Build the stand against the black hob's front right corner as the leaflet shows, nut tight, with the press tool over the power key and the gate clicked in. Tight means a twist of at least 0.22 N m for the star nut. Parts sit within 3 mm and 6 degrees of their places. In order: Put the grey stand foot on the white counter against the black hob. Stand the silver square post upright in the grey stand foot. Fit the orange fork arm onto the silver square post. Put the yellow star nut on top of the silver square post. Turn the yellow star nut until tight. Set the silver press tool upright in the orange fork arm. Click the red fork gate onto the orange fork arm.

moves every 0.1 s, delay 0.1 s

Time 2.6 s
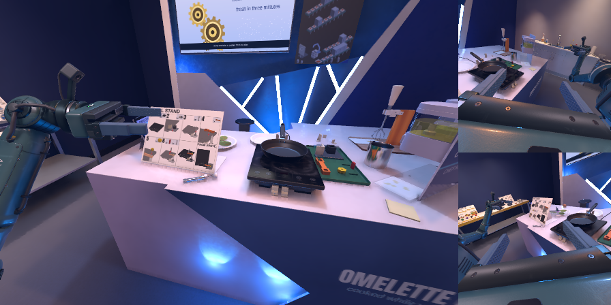C526 R585521289432506573573498568110e624593241 L465525337599507514514504401110e397578282 E503526

hold
R500497500 L500498500
R500491500e500491500 L500491500e500491500
R500483500e499483500 L500483500e500482500
R500476500e500477500 L500476500e500476500
R500473500e503473500 L500474500e500475502
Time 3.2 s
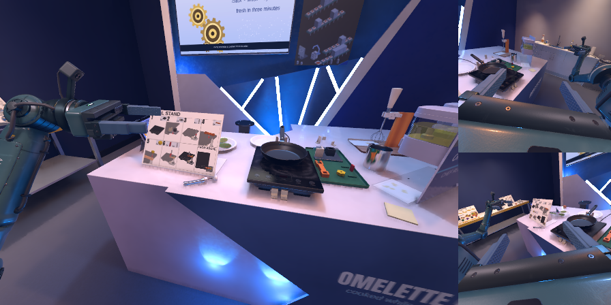C526 R585520289432506573573498568110e624593241 L465524337599507514514504401110e397579282 E503526

R500474500e503474500 L500474500e500476502
R500478500e501478500 L500477500e500478500
R500481500e499481500 L500480500e500480500
R500483500e498483500 L500482500e500481499
R500487500e495488500 L500488500e500485497
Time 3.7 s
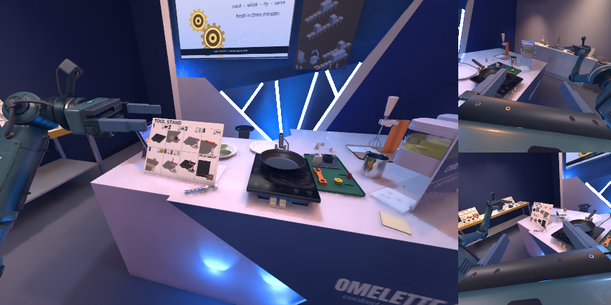C526 R585519289432506573573498568110e625592241 L465523337599507514514504401110e397578283 E503526

R500495500
L500500500
hold
hold
hold
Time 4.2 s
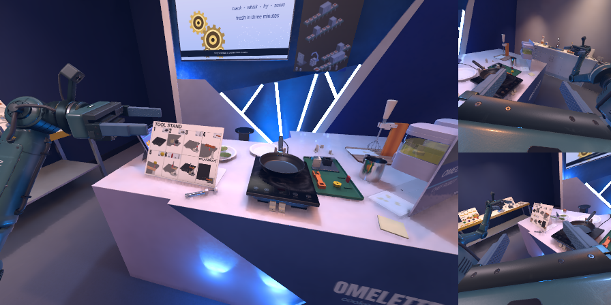C526 R585521289432506573573498568110e624593241 L465525337599507514514504401110e397578282 E503526

B502500501
B509500507
B521499517
B534499527
B545499535
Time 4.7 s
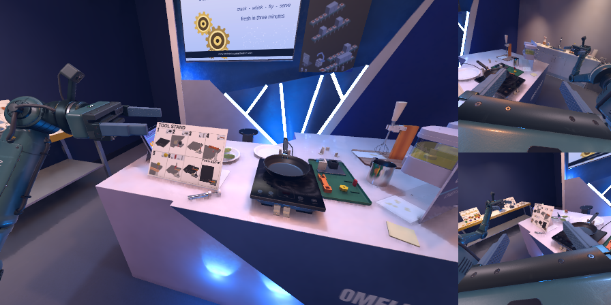C526 R585521289432506573573498568110e624593238 L465525337599507514514504401110e398578282 E503526

B554500541
B560500546
B564500550
B565500551
B565501550
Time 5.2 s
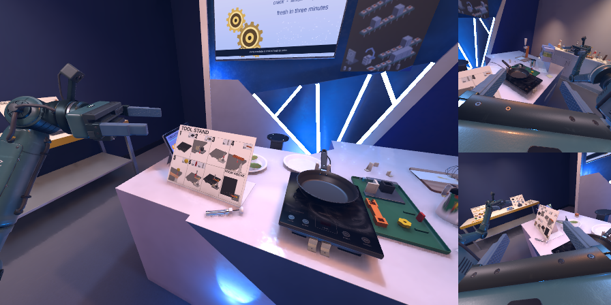C526 R585521289432506573573498569110e624593235 L465525337599507514514504401110e398578281 E503526

B560501547
B554500543
B545499536
B535499527
B523500518
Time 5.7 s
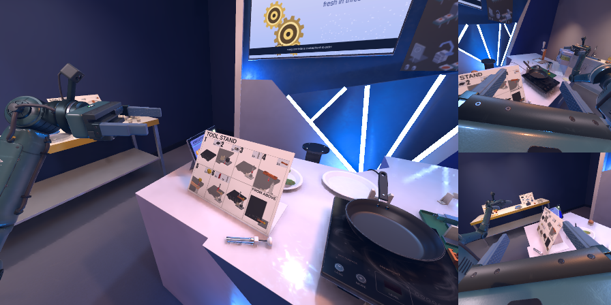C526 R585521289432506573573499569110e624593237 L465525337599507514514504401110e398578281 E503526

B511500509
hold
hold
hold
hold
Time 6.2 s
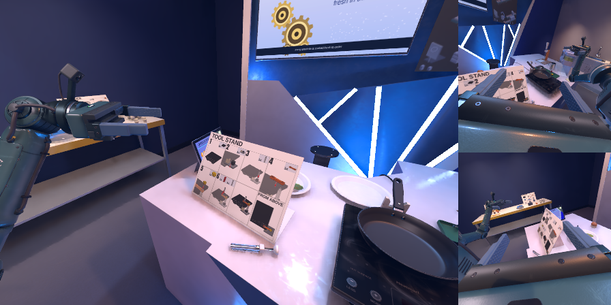C526 R585521289432506573573498569110e624593241 L465525337599507514514504401110e397578282 E503526

hold
E489502
E465506
E433512
E400517
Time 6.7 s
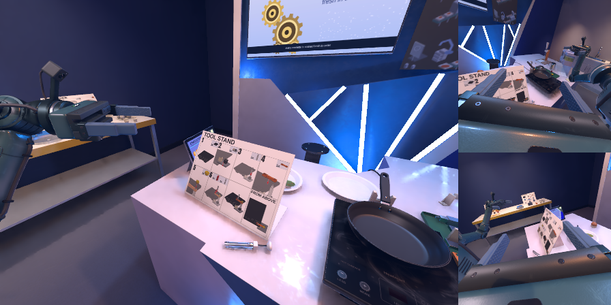C527 R580520295426506567567498574110e622592250 L456525334597507522521504402110e393577274 E499526

E374522
E355525
E349527
E353526
E370523
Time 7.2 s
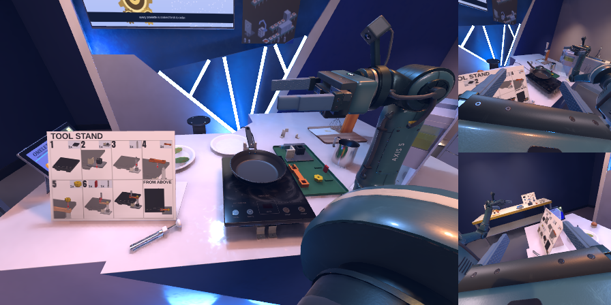C534 R516517327400506504504498600110e578589320 L397521277561507579579504439110e387574191 E459533

E396518
E430512
hold
hold
hold
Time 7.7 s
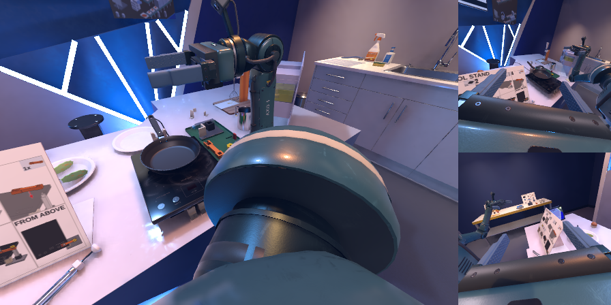C538 R470515322409506460460498592110e529587343 L385519225520507598598504480110e414572143 E433538

hold
hold
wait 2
R500507510500502497500
R500516522499504493494
R500526537498506488500
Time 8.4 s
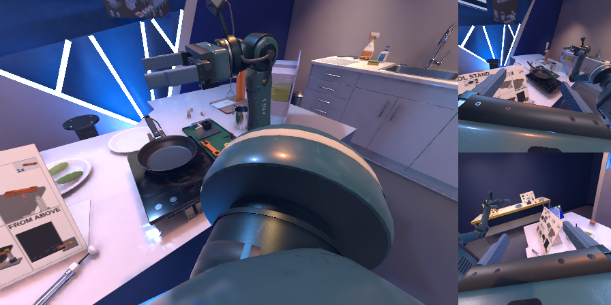C538 R469517325408509461461500592110e528587343 L385519224519507598598504481110e415572142 E432538

R501534548498508485490
R501538555499510484500
R501539557499512484496e520498497
R501539557499514485500e521496498
R502540558499515485495
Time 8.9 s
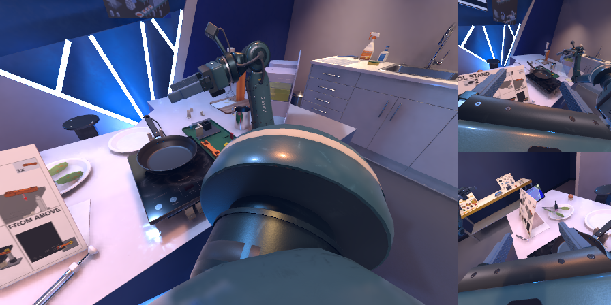C538 R469536352408532476479511597094e536588341 L385520224519507598598504481110e415572142 E432538

R502539559499515486500
R501539559499516487495
R501539559500517489500
R501538559501518490496
R501538559501518491500
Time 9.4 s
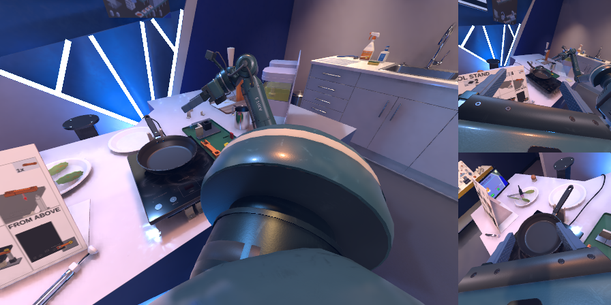C538 R470557383415553500510515598081e542586341 L385519224519507598598504481110e415572142 E432538

R502538559501519492495
R502537560502520493500
R502536560503520494495
R501537561503520496500
R501537560504520497495e488497506
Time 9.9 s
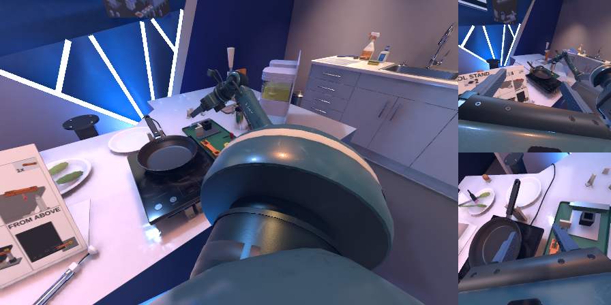C538 R471577414428563529544509589070e544583343 L385519224519507598598504481110e415572142 E432538

R501536559505520498500e483498506
R501535559505520499496e479497507
R501533558506519501500
R501530553506517502500
R500523541506514501500
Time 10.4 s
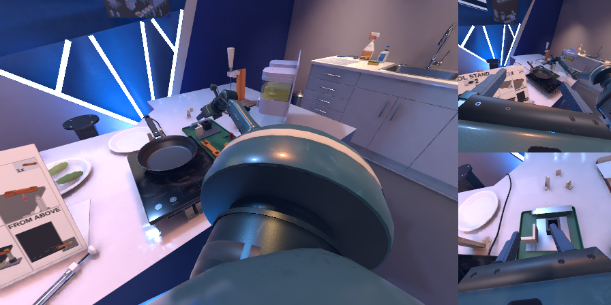C538 R472596445444561556572502570061e534580346 L385519224519507598598504481110e415572142 E432538

R499516529505510501500
R499507515
R499501506501502501503
hold
R500499500500500500495
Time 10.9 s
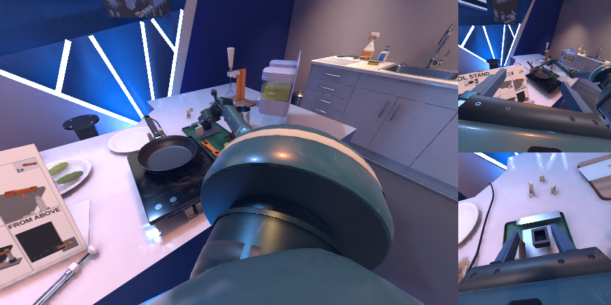C538 R472602456450557565579500561064e525578349 L385519224519507598598504481110e415572142 E432538

hold
R500500500
hold
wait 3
R500510504
R500520508501501500500
